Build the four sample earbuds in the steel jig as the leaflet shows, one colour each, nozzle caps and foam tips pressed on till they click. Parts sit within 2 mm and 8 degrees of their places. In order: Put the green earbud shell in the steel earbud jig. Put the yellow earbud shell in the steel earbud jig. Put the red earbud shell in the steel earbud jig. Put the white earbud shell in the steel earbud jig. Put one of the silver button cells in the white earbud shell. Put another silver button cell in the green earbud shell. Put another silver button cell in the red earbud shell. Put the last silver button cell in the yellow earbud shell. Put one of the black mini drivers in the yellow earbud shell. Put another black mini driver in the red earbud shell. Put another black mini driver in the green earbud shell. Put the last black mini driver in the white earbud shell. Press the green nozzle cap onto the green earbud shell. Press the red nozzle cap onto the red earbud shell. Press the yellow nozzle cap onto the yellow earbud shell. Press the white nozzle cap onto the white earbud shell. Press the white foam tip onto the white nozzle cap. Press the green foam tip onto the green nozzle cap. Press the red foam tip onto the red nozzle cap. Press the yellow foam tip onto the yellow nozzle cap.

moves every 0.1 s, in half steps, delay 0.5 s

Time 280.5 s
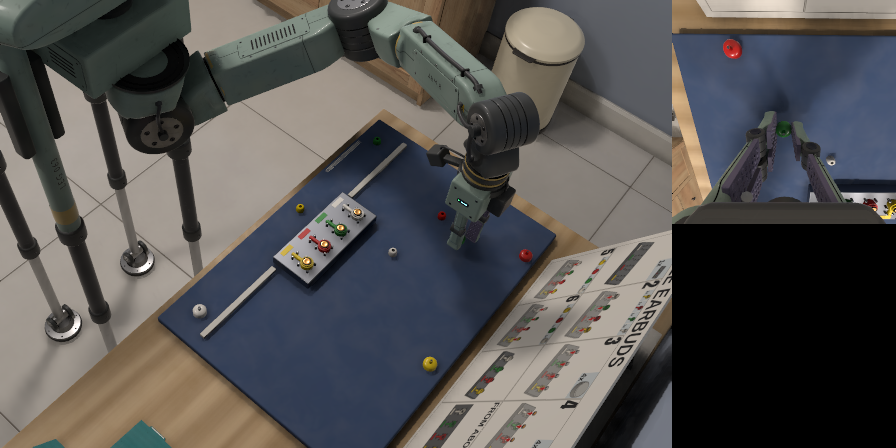C555 R571737415500600500438500422018e531704491

R417498504e487494525
R415500505e487494523
R418504505501502502500e489496521
R425508505e491496517
R434512503
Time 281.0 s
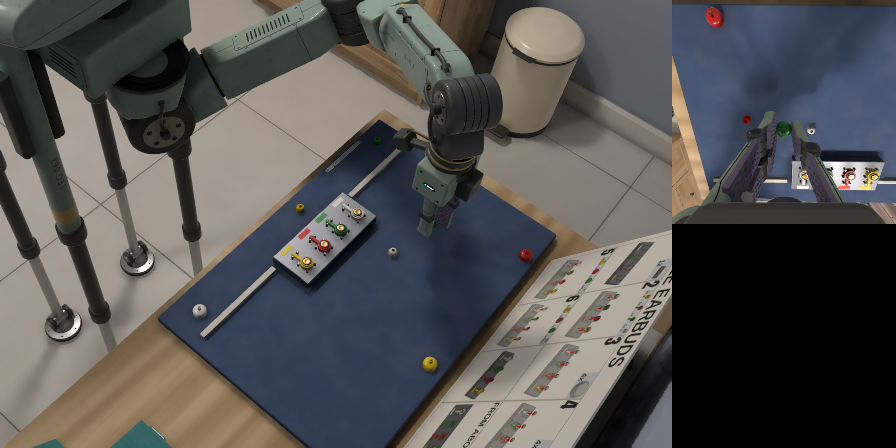C555 R557730416501600500438501422018e528700495

R444516503
R457516500
R473516501
R489510499
R497506500
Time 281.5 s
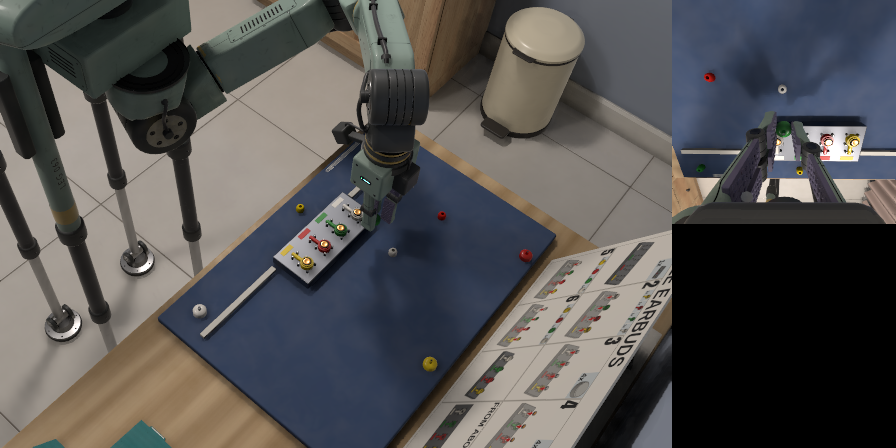C555 R536731417501600501437501422018e525699501

hold
hold
hold
R499502498
hold
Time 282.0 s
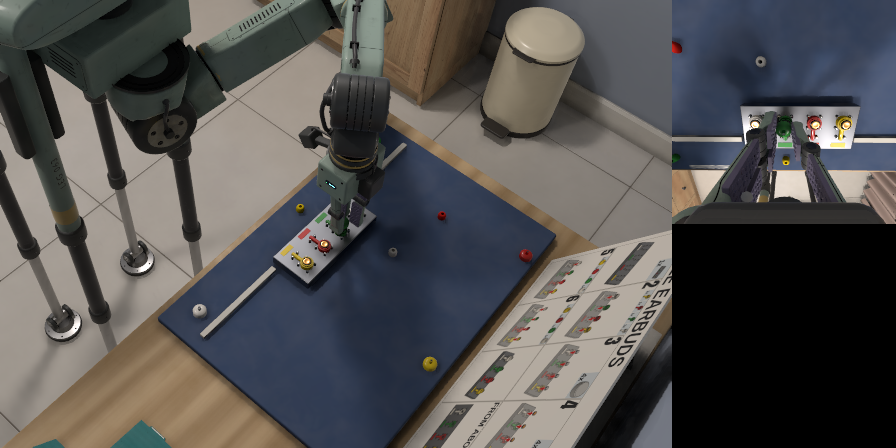C555 R527734417500600501437501422018e524699503

R500504497
R500506497498500501500
R499506498
R500504500
hold
hold
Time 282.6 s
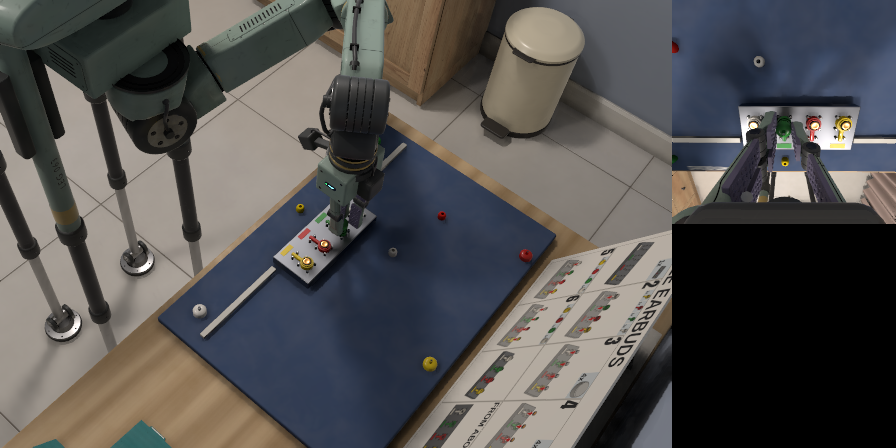C555 R526735417500600501437501422018e524700503

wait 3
R500502500
hold
R500504500
hold
R500502500
R500502500
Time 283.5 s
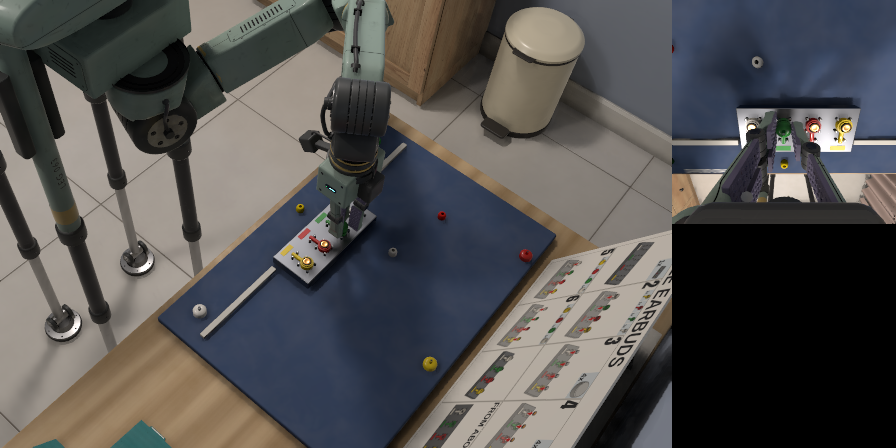C555 R526736417500600500437500422018e525701503

hold
R500504500
hold
R500504500
R500504500
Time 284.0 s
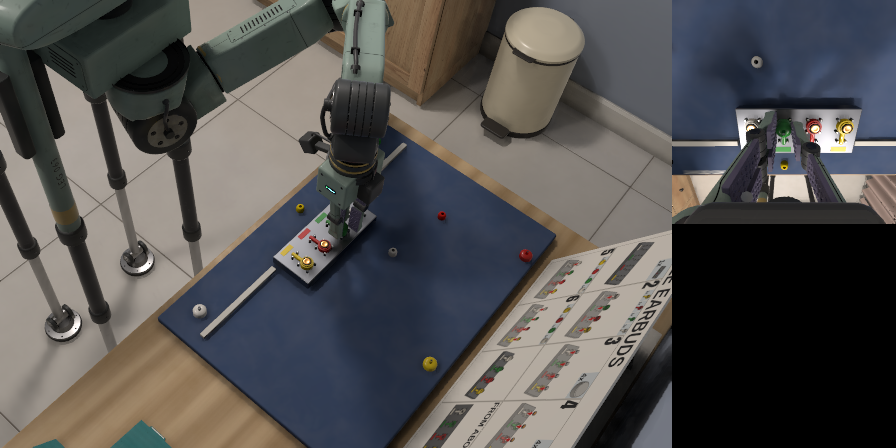C555 R526737417500600500437500422018e525701503

hold
R500506500
hold
R500500500
hold
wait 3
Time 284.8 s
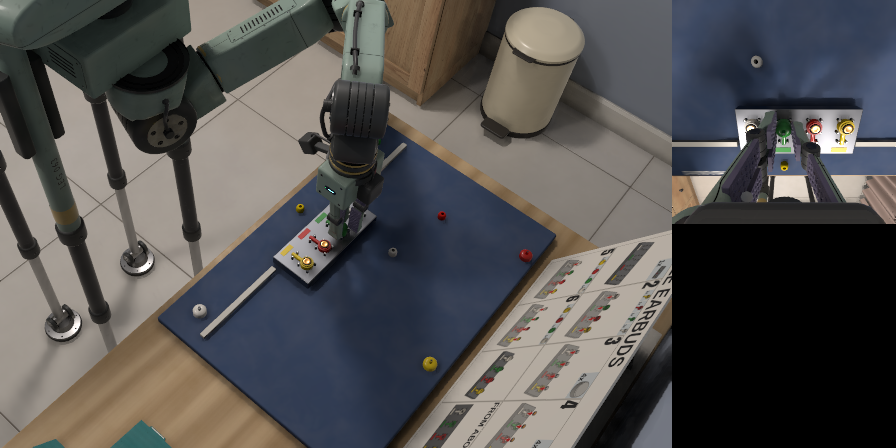C555 R526737417500600500437500422018e525701503

hold
hold
hold
R500500500
R500498500
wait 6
